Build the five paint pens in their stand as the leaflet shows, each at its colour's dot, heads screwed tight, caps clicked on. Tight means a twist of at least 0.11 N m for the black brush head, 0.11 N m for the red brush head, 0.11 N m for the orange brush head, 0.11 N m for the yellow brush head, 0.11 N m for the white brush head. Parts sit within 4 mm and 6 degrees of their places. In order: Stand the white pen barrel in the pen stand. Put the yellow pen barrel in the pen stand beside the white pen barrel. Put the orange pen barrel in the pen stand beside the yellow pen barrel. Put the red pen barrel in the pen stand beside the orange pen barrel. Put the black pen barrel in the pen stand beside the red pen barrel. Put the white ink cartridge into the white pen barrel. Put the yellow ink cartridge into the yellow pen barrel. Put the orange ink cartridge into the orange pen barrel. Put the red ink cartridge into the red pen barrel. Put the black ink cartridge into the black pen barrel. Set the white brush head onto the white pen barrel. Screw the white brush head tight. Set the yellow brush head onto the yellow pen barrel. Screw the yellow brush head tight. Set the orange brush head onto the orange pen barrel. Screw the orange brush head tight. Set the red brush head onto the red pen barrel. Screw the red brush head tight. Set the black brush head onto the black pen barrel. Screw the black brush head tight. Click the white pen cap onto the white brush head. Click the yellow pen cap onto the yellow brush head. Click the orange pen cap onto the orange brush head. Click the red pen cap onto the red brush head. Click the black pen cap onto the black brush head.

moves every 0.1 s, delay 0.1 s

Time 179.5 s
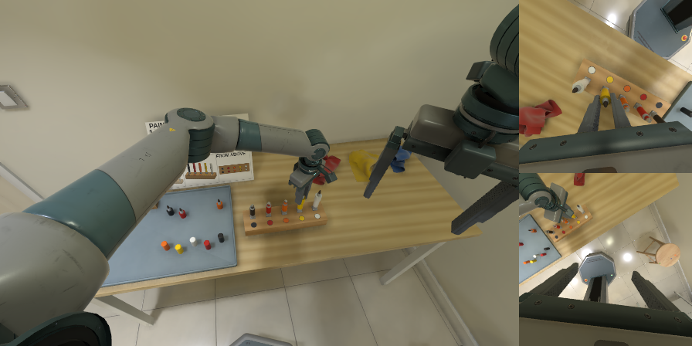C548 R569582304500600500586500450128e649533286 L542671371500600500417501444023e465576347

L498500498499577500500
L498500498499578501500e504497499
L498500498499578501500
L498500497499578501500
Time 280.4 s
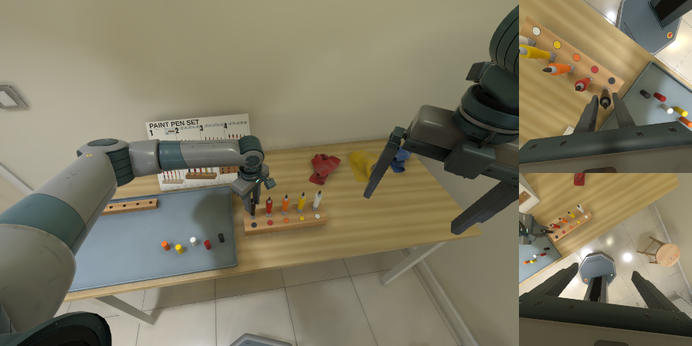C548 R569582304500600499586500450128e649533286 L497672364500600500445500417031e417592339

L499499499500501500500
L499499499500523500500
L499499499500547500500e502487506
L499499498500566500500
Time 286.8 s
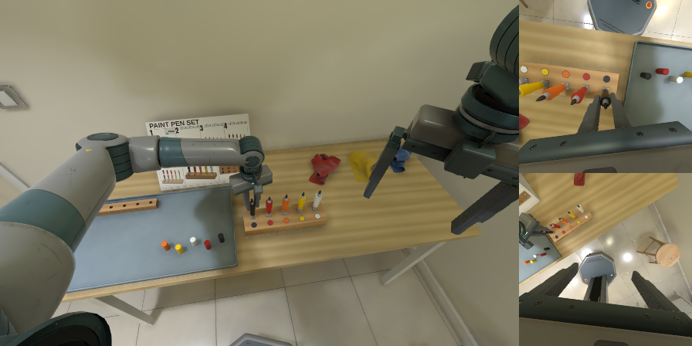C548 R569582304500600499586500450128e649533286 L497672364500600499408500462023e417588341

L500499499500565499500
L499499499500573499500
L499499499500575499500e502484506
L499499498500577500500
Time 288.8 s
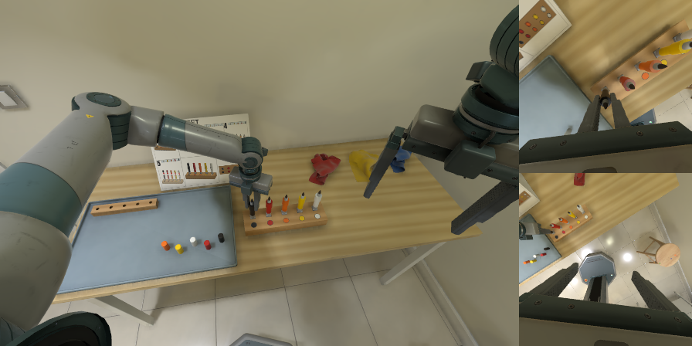C548 R569582304500600499586500450128e649533286 L497673364501600500580500440023e422567348

L498500499500557500500
L499500499500538500500
hold
hold
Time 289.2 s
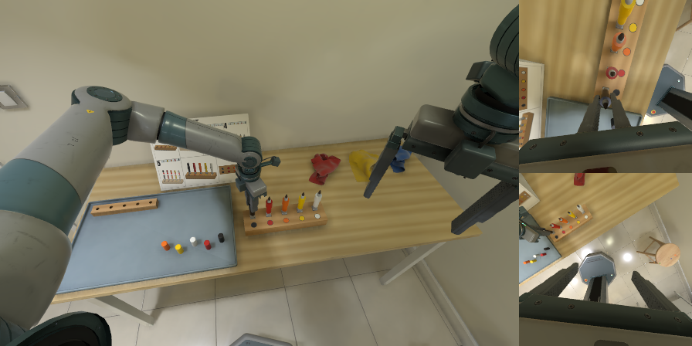C548 R569582304500600499586500450128e649533286 L497673364501600500543500410023e423565348

hold
hold
hold
L498499499500499501515
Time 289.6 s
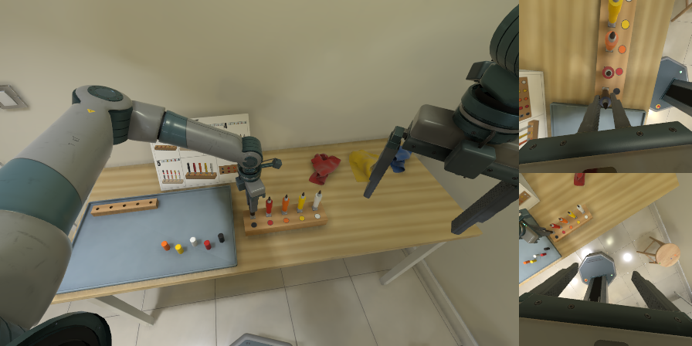C548 R569582304500600499586500450128e649533286 L497673364501600500539500408023e423565348

L498499500500494501510
L499499500500475500500e501501500
L500499500501453500500
L500499499501436500500
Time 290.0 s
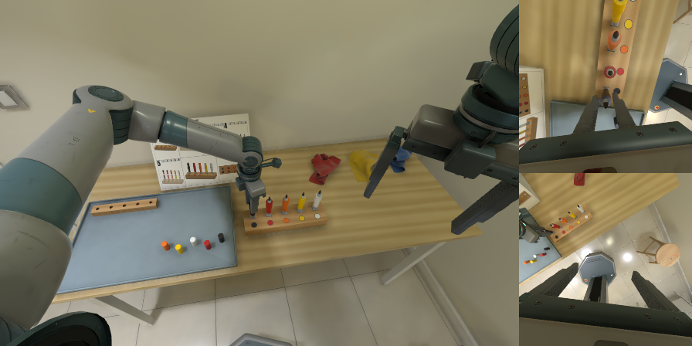C548 R569582304500600499586500450128e649533286 L497673364500600500558500418033e423565348

L500499498500427500500
L500499498500424500500e498510498
L499499498500423500500
L500499498500423500500
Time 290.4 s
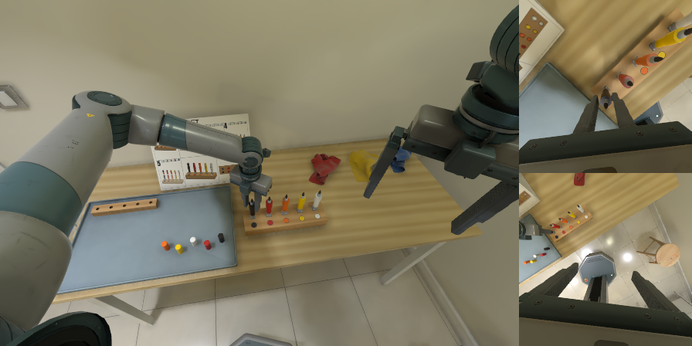C548 R569582304500600499586500450128e649533286 L497673364500600500599500486033e422569347

L499500499500423500500
L499499499500422500500e498512497
L499500499500422500500
L499499500500422501500
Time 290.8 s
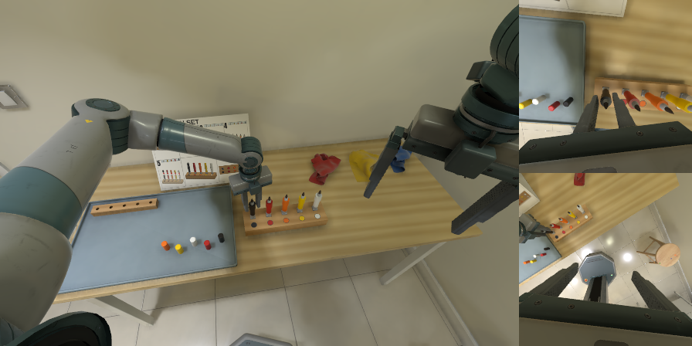C548 R569582304500600500586500450128e649533286 L497673364500600500576500565033e420572346

L500499499500423501500
L500499499500423500500e500513497
L500499500501423500500
L499500500500423500500
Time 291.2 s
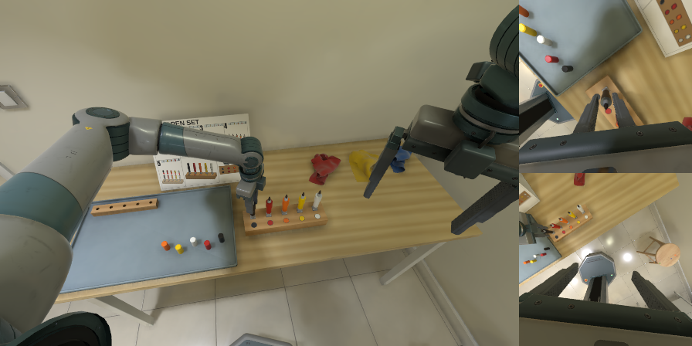C548 R569582304500600499586500450128e649533286 L497673364500600500512500599033e419576345

L499499499500422500500
L499499499500422500500e498515495
L499499499500422500500
L499499499500423500500
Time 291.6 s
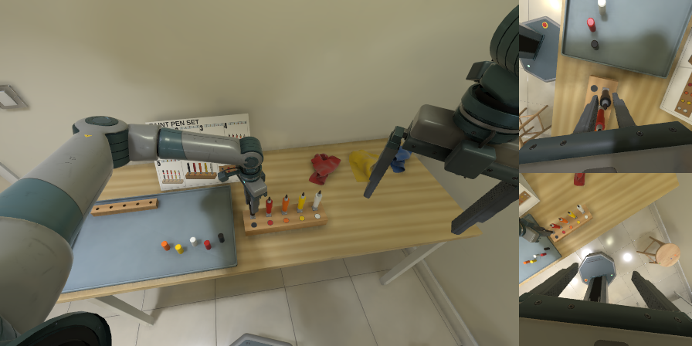C548 R569582304500600499586500450128e649533286 L497673364500600500433500574033e418581343

L499499499500423500500e500515495
L499499499500424500500
L500499499500432500500
L500499499500443500500
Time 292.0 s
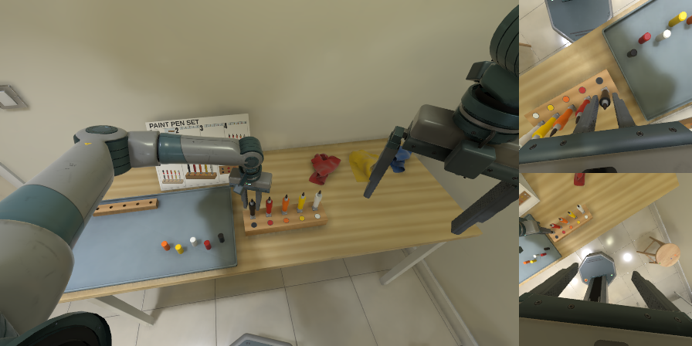C548 R569582304500600499586500450128e649533286 L497673364500600499400500490033e417586341

L499500499500462500500
L499499499500479500484
L499499499500492500500
L500499499500503500500e502496502
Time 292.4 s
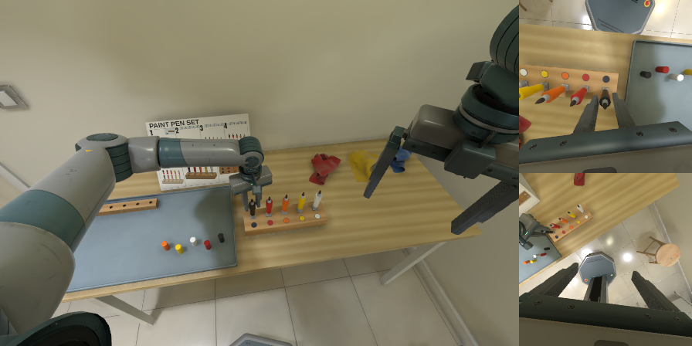C548 R569582304500600499586500450128e649533286 L497673364500600499409500459023e417589340

L500499499500525500500e503492504
L499499499500548500500
L499499499500565500500
L499499499500573500500e504484507
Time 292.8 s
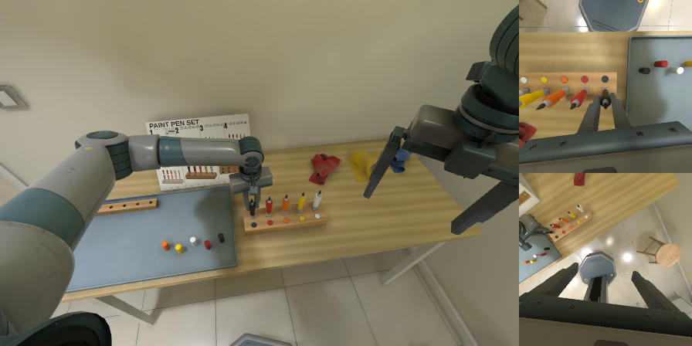C548 R569582304500600499586500450128e649533286 L497673364500600499400500498023e417586342

L499499499500575500500
L499499499500577500500
L499499499500577500500e505485506
L499499499500577500500
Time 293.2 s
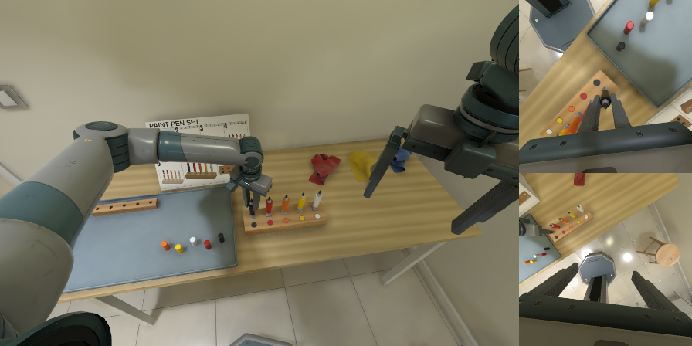C548 R569582304500600499586500450128e649533286 L497673364500600500431500572023e418581343

L499499498500577500500
L499499498500578500500e507485506
L499499498500578501500
L500499498500578501500
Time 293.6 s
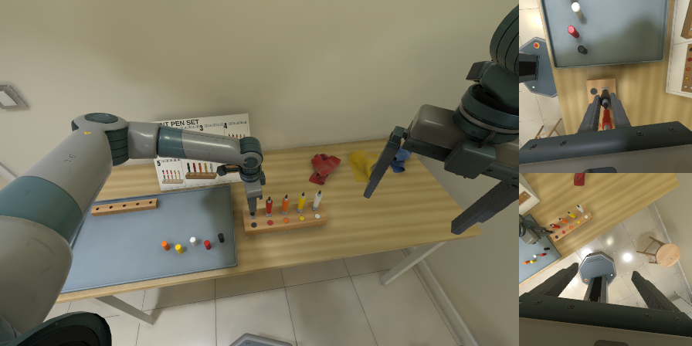C548 R569582304500600499586500450128e649533286 L497673364500600500509500600023e419576345

L499499498500577501500
L499499499500577501500e508487505
L499499499499577500500
L498499499499578500500
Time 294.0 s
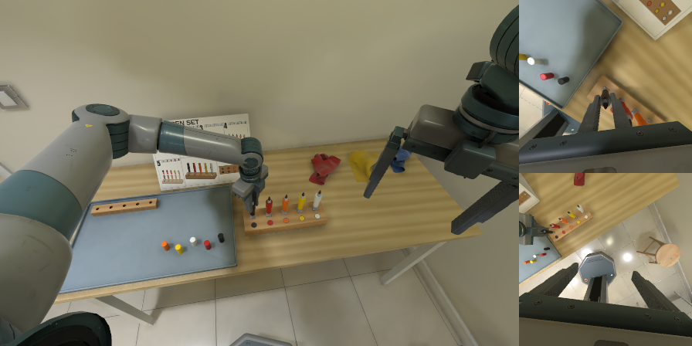C548 R569582304500600499586500450128e649533286 L497673364500600501574500567023e420572346

L498499499500578500500e507488504
L498499499500578500500
L499499499500574501500
L499499499500563501500
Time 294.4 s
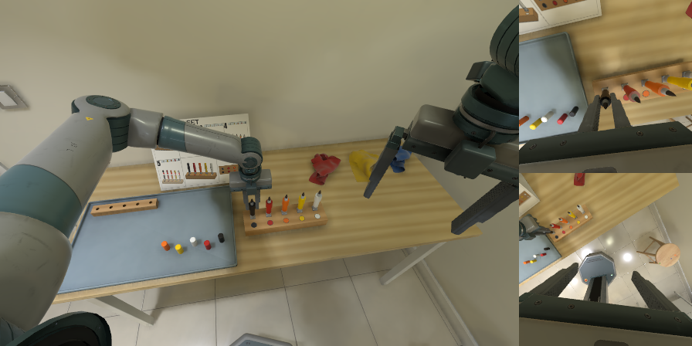C548 R569582304500600499586500450128e649533286 L497673364501600500599499489024e422568347

L499499499500547501500
L499499499500529500500
hold
hold
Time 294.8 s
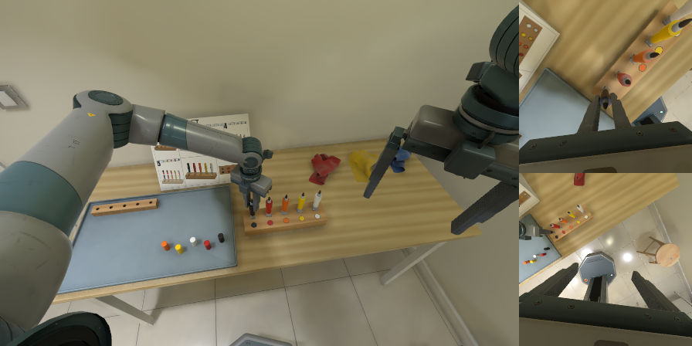C548 R569583304500600499586500450128e649533286 L497673364500600500583500444024e423567348

L499499499500503500504
hold
hold
hold
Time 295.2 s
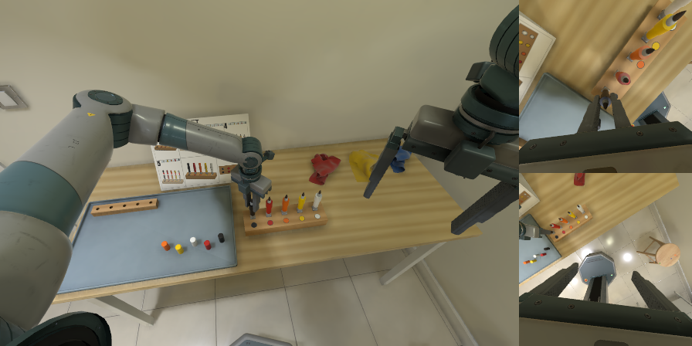C548 R569583304500600499586500450128e649533286 L497673364500600500581500441024e423567348

hold
L499499499501501500520
hold
hold
hold
